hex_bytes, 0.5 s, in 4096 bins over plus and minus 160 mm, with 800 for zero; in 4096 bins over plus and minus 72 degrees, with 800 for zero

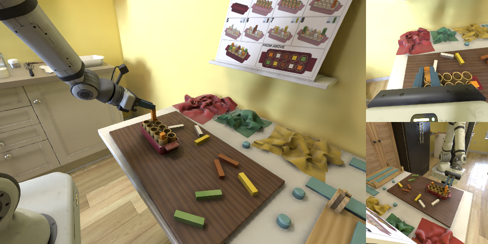R -120 270 581, 71 51 49, 57 0 -82, 14. Camera 404, 1 51 86, 100 -1 0

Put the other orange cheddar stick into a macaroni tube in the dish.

67E8008E9800800800E70
